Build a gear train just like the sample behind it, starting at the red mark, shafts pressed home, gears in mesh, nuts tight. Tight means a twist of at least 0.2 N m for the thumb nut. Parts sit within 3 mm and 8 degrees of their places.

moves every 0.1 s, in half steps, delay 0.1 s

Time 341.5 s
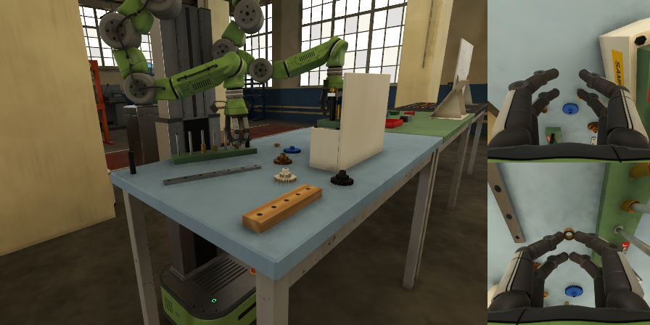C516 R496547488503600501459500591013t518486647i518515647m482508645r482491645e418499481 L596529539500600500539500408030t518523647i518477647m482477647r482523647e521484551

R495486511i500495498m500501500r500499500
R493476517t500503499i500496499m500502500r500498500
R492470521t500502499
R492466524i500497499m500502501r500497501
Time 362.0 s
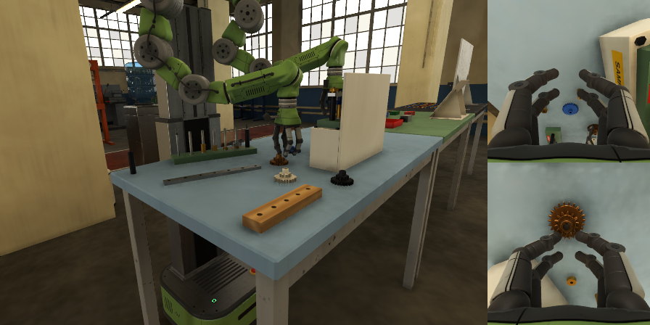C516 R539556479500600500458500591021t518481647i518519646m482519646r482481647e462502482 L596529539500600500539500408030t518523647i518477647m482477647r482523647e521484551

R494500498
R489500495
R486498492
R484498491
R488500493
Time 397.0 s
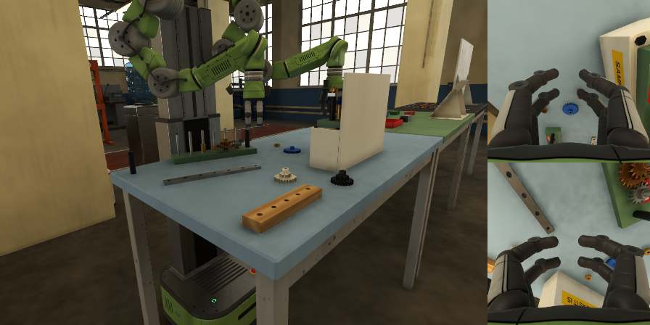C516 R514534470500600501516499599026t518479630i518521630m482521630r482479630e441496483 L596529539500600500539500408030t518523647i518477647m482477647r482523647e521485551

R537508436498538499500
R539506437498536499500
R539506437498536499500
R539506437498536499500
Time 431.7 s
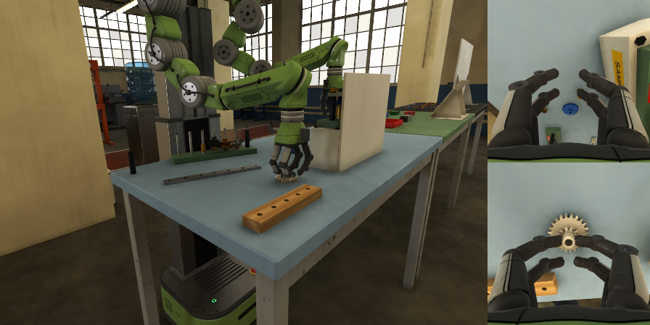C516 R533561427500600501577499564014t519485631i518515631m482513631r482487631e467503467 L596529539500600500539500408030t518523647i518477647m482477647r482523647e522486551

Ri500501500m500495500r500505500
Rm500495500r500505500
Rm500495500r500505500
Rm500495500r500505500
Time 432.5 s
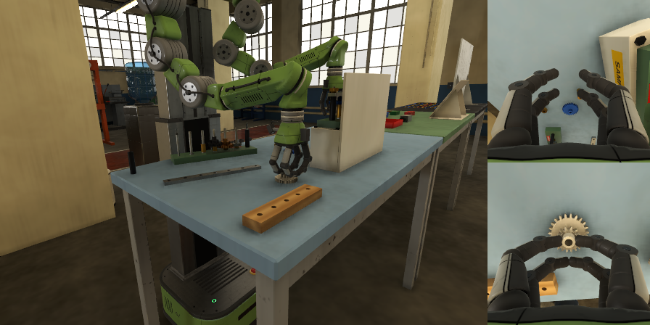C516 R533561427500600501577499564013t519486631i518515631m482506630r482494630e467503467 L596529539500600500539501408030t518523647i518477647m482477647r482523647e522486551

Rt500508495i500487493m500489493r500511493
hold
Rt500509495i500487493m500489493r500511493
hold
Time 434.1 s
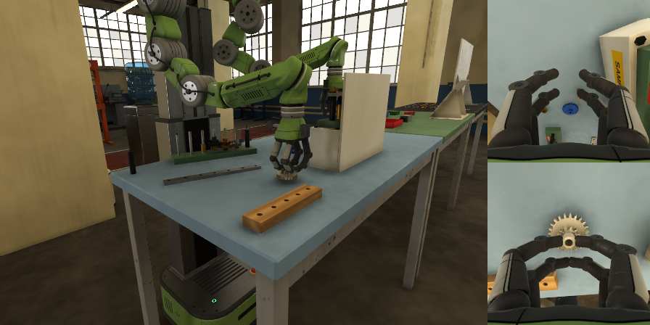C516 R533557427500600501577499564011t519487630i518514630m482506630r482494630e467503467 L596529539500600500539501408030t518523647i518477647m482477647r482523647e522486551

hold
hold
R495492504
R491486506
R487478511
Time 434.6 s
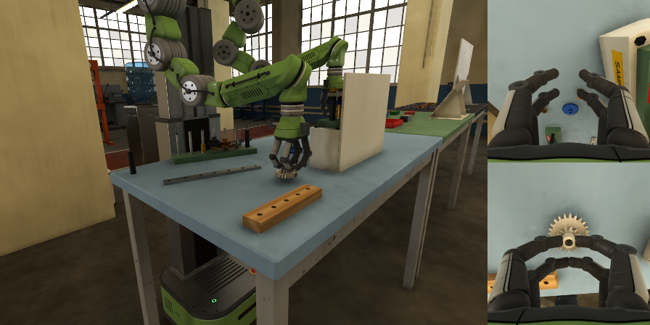C516 R532556428500600501577499564011t519487630i518514630m482506630r482494630e467502467 L596529539500600500539501408030t518523647i518477647m482477647r482523647e522486551

R485474514
R479472519
R475470524
R470472528499498502500
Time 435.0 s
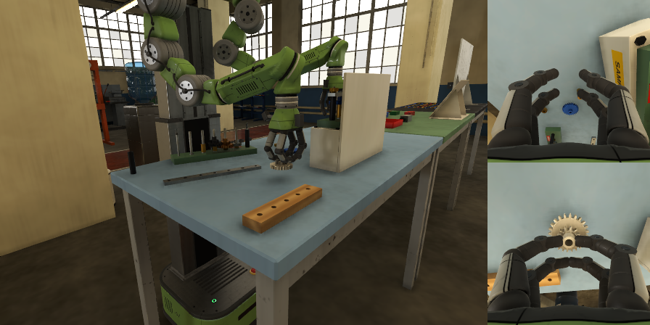C516 R529550432501600500577499564011t519487630i518514630m482506630r482494630e463502470 L596529539500600500539501408030t518523647i518477647m482477647r482523647e522486551

R463476530499496502500
R457478535502494501500
R452480539502494501500
R444480546502494501500
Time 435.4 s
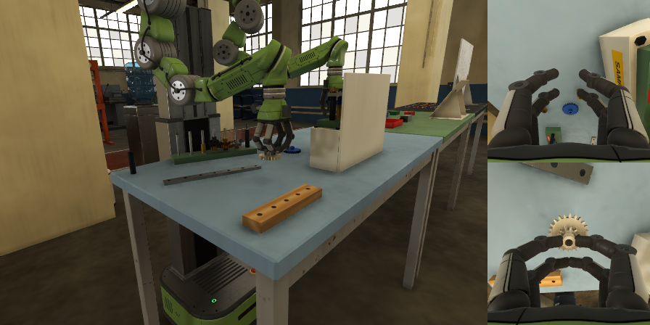C516 R519545440501600500574500567011t519487630i518514630m482506630r482494630e454502475 L596529539500600500539501408030t518523647i518477647m482477647r482523647e522486551

R438478551502492501500
R434478553502492501500
R430478555502492501500
R430476558500490503500
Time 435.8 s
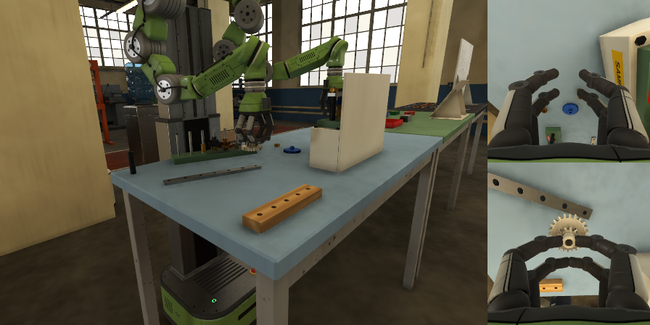C516 R506540450501600500570499571011t519487630i518514630m482506630r482494630e440500483 L596529539500600500539501408030t518523647i518477647m482477647r482523647e522486551

R432476559500490503500
R430478558502492501500
R430478558502490501500
R430478558502490501500
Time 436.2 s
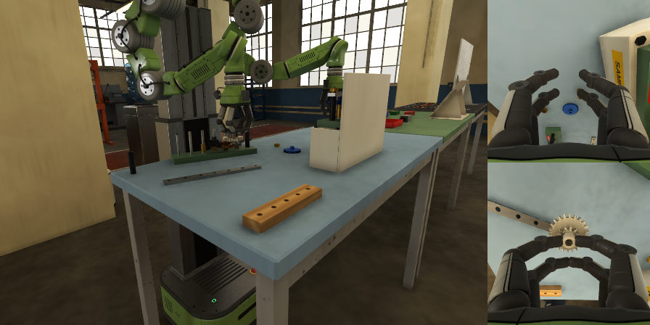C516 R490534464501600500564500577011t519487630i518514630m482506630r482494630e423497489 L596529539500600500539501408030t518523647i518477647m482477647r482523647e522486551

R430478558502492501500
R433480560500492503500
R437484563500492503500
R447492563502494501500e437496464
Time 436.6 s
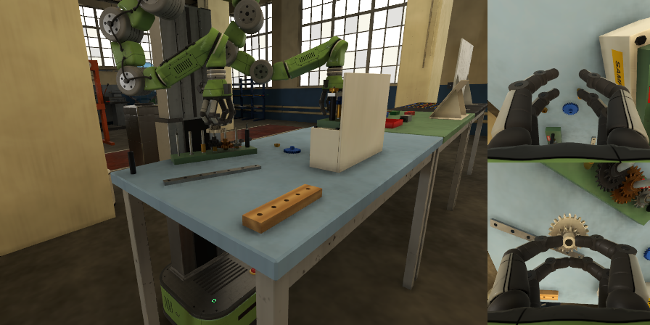C516 R477530477501600500560500580011t519487630i518514630m482506630r482494630e406492489 L595529539500600500539500408030t518523647i518477647m482477647r482523647e522486551

R458496561
R466500557
R473502554
R478504551
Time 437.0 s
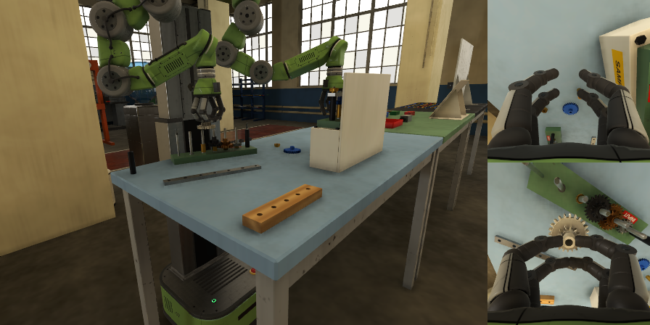C516 R470530487501600500559500581011t519487630i518514630m482506630r482494630e399494475 L595529539500600500539500408030t518523647i518477647m482477647r482523647e522486551

R480502545
R483502537
R486504529
R491502523
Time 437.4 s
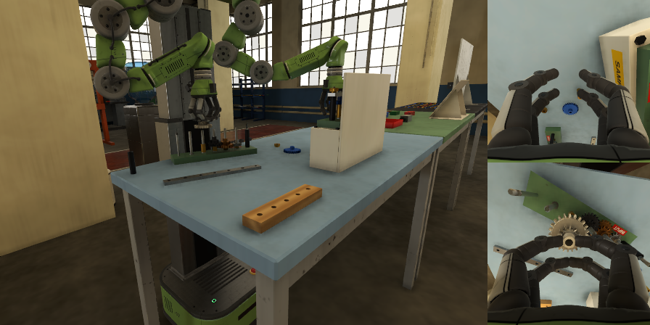C516 R467531495501600500559500581011t519487630i518514630m482506630r482494630e402495463 L595529539500600500539501408030t518523647i518477647m482477647r482523647e522486551

R493502517
hold
R498500503
hold
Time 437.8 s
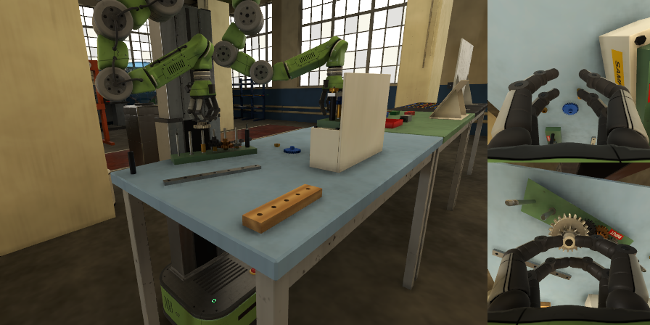C516 R466531497500600500559500581011t519487630i518514630m482506630r482494630e404496461 L595529539500600500539500408030t518523647i518477647m482477647r482523647e522486551

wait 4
R500500500
hold
hold
R499504502500502500500
R499508502500504500500
R500508500
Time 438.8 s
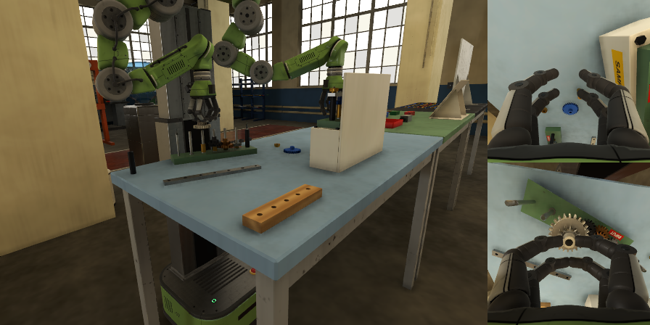C516 R466532497500600500560499580011t519487630i518514630m482506630r482494630e404497461 L595529539500600500539500408030t518523647i518477647m482477647r482523647e522486551

R498506499e497496498
R499506502
R499506502
R500506500
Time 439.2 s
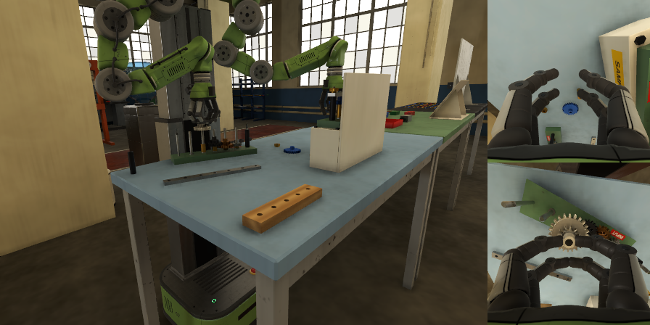C516 R466533497500600500561500579011t519487630i518514630m482506630r482494630e404497461 L595529539500600500539500408030t518523647i518477647m482477647r482523647e522486551

R498504499
R497506500
R497508500
R499508502
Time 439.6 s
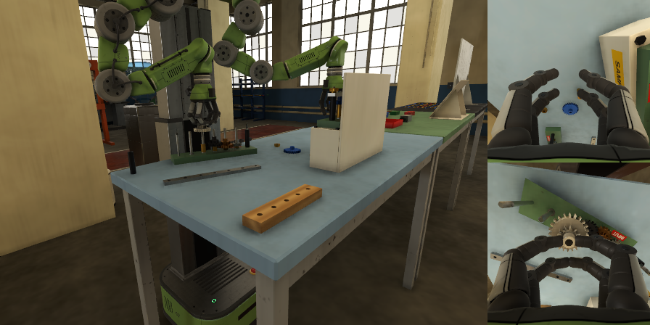C516 R466535497500600500561500580011t519487630i518514630m482506630r482494630e403498461 L595529539500600500539500408030t518523647i518477647m482477647r482523647e522486551

R500510500
hold
hold
hold
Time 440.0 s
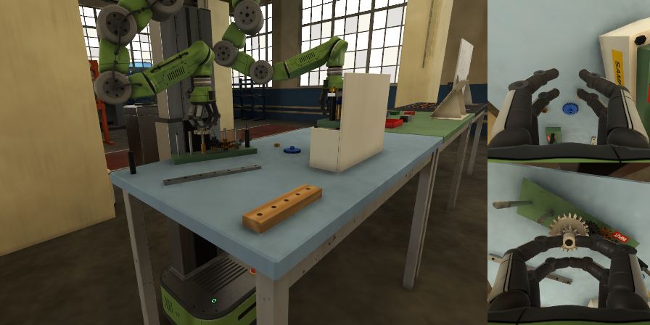C516 R466536497500600500561500580011t519487630i518514630m482506630r482494630e403499461 L595529539500600500539500408030t518523647i518477647m482477647r482523647e522486551

R499510502
R499518502e496502495
R500522500
R499524502
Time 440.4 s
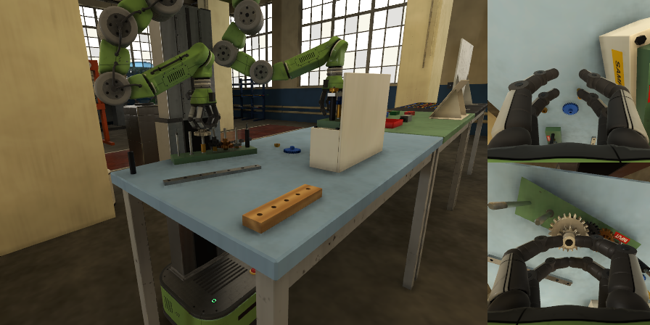C516 R466539497500600500561500580011t519487630i518514630m482506630r482494630e402499460 L595529539500600500539500408030t518523647i518477647m482477647r482523647e522486551

R499522502i501486493
R499518502e496496495
R499514502
R499510502i501487493
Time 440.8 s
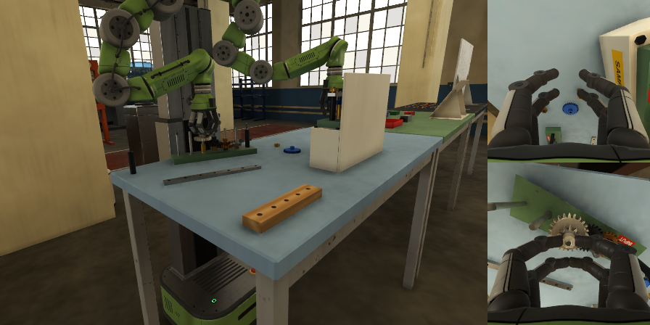C516 R466543497500600500561500580011t519487630i518514630m482506630r482494630e402499459 L595529539500600500539501408030t518523647i518477647m482477647r482523647e522486551

R500508500i501487493
R500508500i501487493
R499508502i501487493
R499506502i501487493
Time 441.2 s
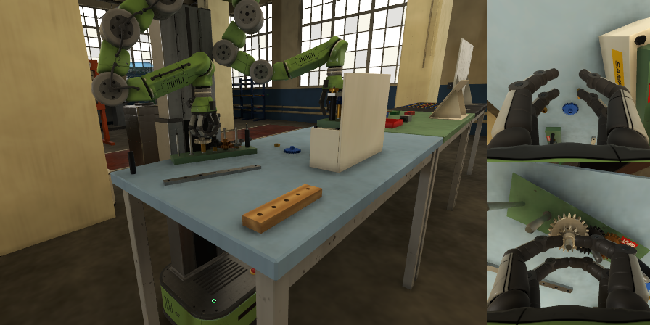C516 R466545497500600500561500580011t519487630i518514630m482506630r482494630e401500459 L595529539500600500539500408030t518523647i518477647m482477647r482523647e522486551

Ri501487493
Ri501487493
Ri501487493
Ri501487493
Rt500506497i501490495m500491495r500509495
Rt500502499i500496499m500497499r500503499
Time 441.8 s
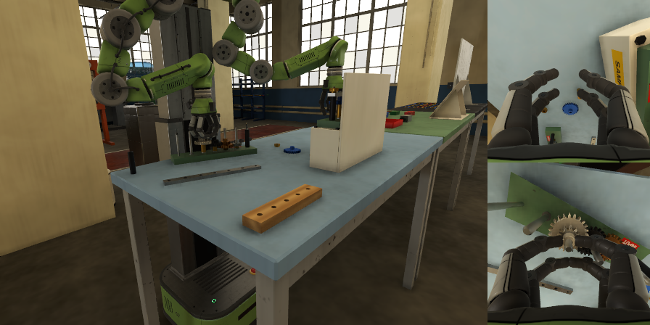C516 R466546497500600500561500580011t519487631i518514630m482506630r482494630e401500459 L595529539500600500539500408030t518523647i518477647m482477647r482523647e522486551

Rt500499500i500501500m500501500r500499500
Rt500499500
Rt500498500i500502500m500502500r500498500
Rt500498499i500502499m500502499r500498499
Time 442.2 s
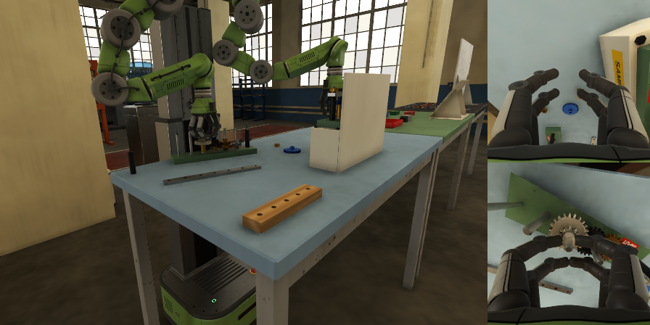C516 R466546497500600500561500580015t519485631i518516631m482507630r482493630e401500459 L595529539500600500539500408030t518523647i518477647m482477647r482523647e522486551

Rt500495499i500506499m500507500r500493500
Rt500495499m500511500r500489500
Rt500497500i500503500
Rt499500501i500499501
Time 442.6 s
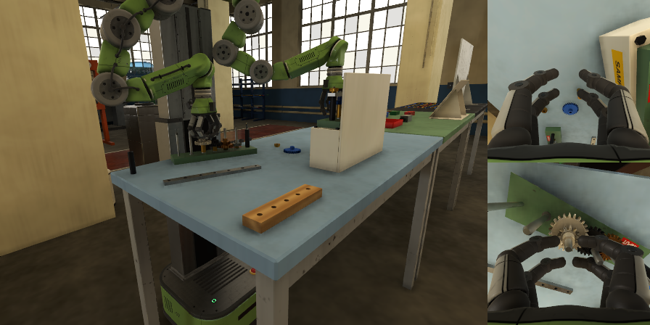C516 R466546497500600500561500580025t519480630i518521630m482516630r482484630e401500459 L595529539500600500539500408030t518523647i518477647m482477647r482523647e522486551

hold
R499490502i500498500
R499476502
R500464500
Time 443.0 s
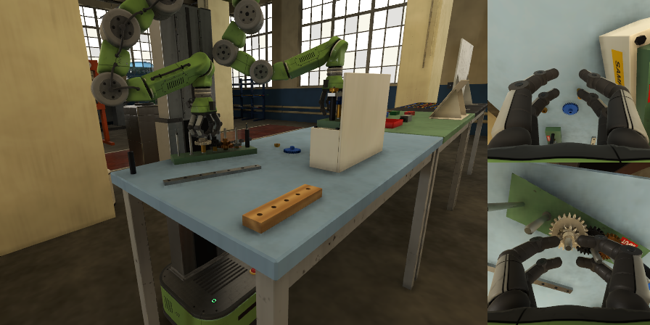C516 R466543497500600501561499580022t518481631i518519631m482519630r482481630e402499459 L595529539500600500539500408030t518523647i518477647m482477647r482523647e522486551

R500460500
R500462500
R500468500
R500482500
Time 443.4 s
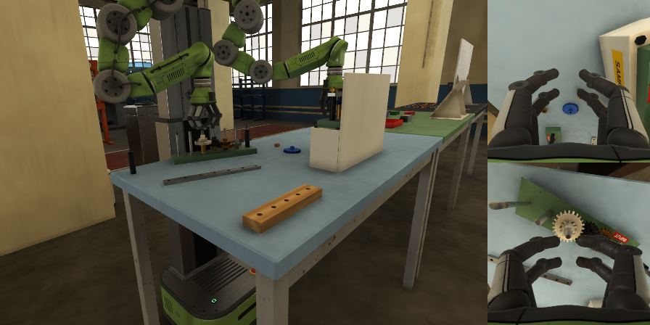C516 R466535497500600501561499580022t518481631i518519630m482519630r482481630e403497460 L595529539500600500539500408030t518523647i518477647m482477647r482523647e522486551

hold
hold
R499500502 B499500500
B492500500
B480500500
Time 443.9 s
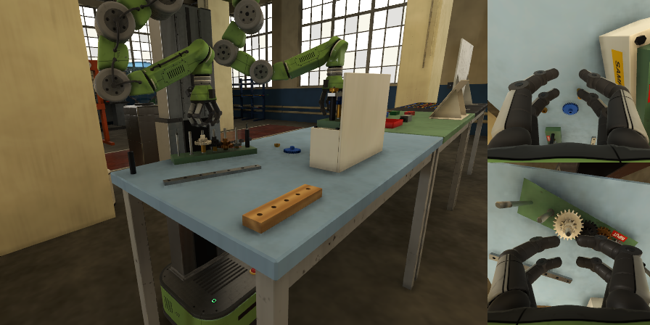C516 R466535497500600501561499580022t518481631i518519630m482519630r482481630e402497461 L595529539500600501539501408030t518523647i518477647m482477647r482523647e521486552

B466499500
B455499500
B447499500
B444499501
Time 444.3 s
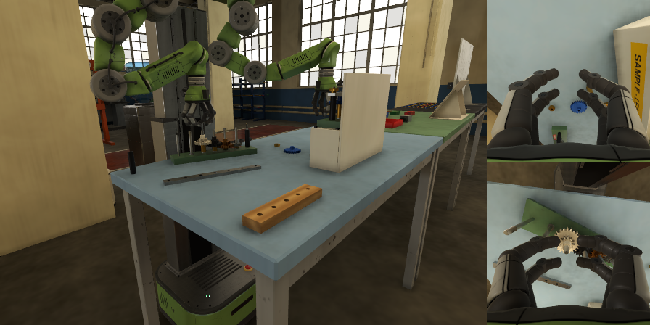C516 R452535510500600500561500580022t518481631i518519630m482519630r482481630e390497472 L582529552500600500539501408030t518523647i518477647m482477647r482523647e507486564

B446499501
B453500500
B463500500
B476500500
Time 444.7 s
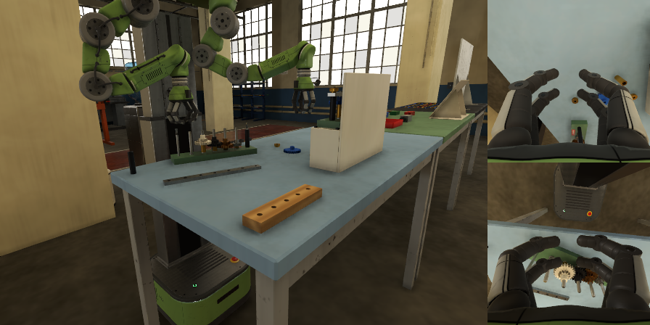C516 R436535526501600500560500580022t518481631i518519630m482519630r482481630e375497488 L566529567500600500539500408030t518523647i518477647m482477647r482523647e493486579

B489499499
B491496490
B480490473
B465484455
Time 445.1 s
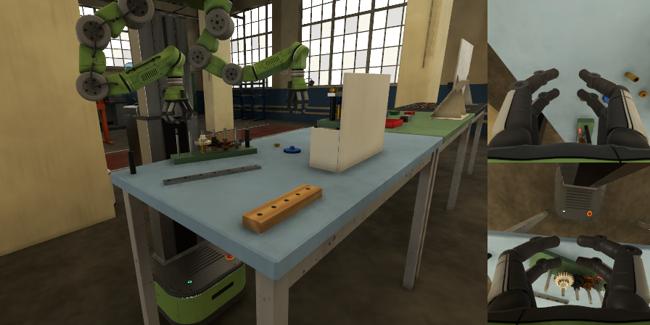C516 R432535527499600501563500577022t518481631i518519630m482519630r482481630e366497493 L563531564499600501536501407030t518523647i518477647m482477647r482523647e488486580

B455480443
B451478439
B453479442
B462483453
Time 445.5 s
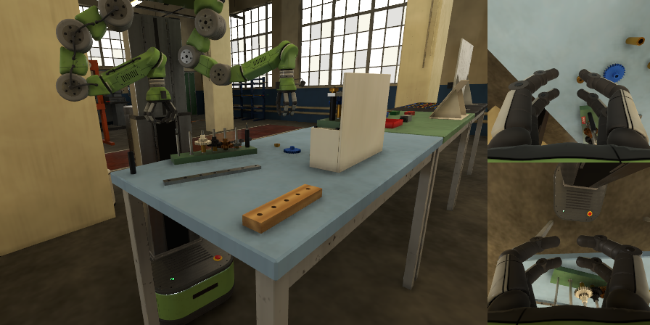C516 R406535535501600500574499567022t518481631i518519630m482519630r482481630e335497512 L541529552500600500521500402030t518523647i518477647m482477647r482523647e469486578

B476490469
B491497487
hold
hold
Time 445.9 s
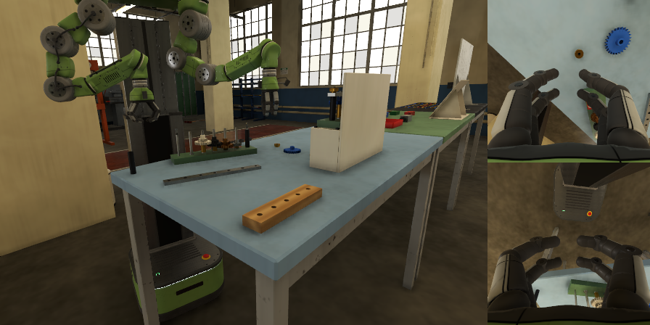C516 R397535541500600500579500561022t518481631i518519630m482519630r482481630e327497522 L533529547500600500514500401030t518523647i518477647m482477647r482523647e465486577

hold
hold
hold
hold
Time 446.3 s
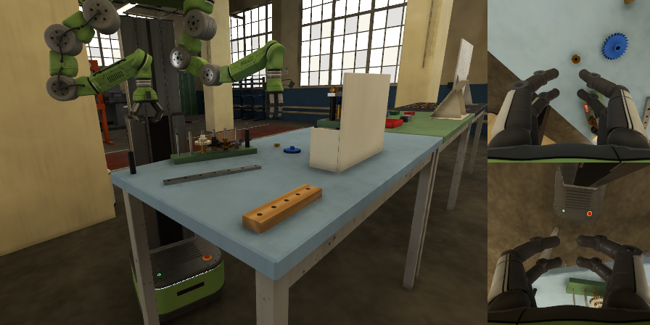C516 R397535540500600501579500561022t518481631i518519630m482519630r482481630e327497520 L533530546500600501514501401030t518523647i518477647m482477647r482523647e465486578

hold
hold
R504500498
Lt500501500r500501500
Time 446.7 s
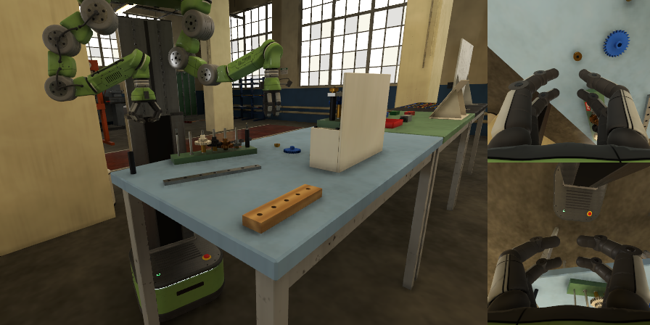C516 R397535540500600500579500561022t518481631i518519630m482519630r482481630e327497521 L533529547500600500514500401030t518523647i518477647m482477647r482523647e465486578

Lt500509503i500492502m500492502r500509502
Lt500522504i500475504m500475504r500526504
Lt500538503i500459502m500459502r500541502
Lt500542498i500457498m500457498r500542498
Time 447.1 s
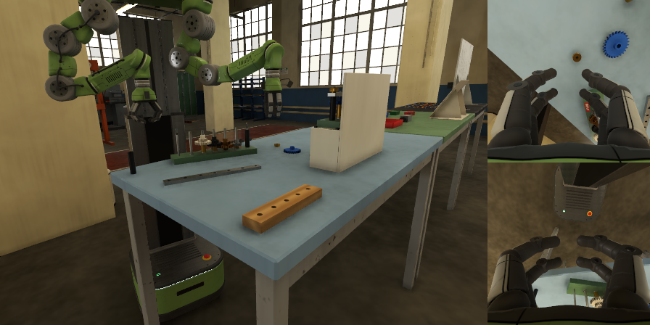C516 R397535540500600500579500561022t518481631i518519630m482519630r482481630e326497521 L533529547500600500514500401058t518537650i518463650m482463650r482537650e465486578

Lt500529496r500529496
Lt500516496i500485496m500485496r500515496
hold
hold
